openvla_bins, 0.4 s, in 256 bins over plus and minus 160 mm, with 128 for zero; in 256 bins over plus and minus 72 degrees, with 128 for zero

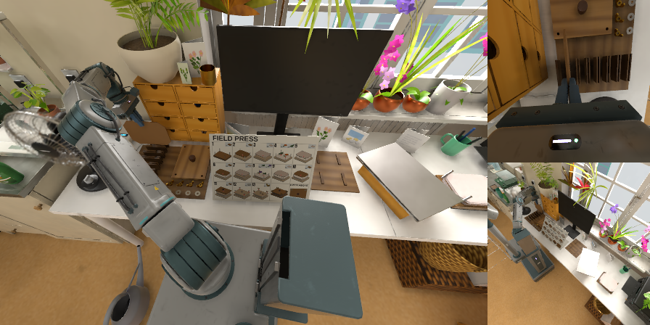R -457 -177 847, 24 60 76, -7 79 -61, 3. Base. Head -80 53. Camera 775, 0 -61 -80

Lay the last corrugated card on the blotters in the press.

140 175 71 128 128 128 0 128 128 128 128 128
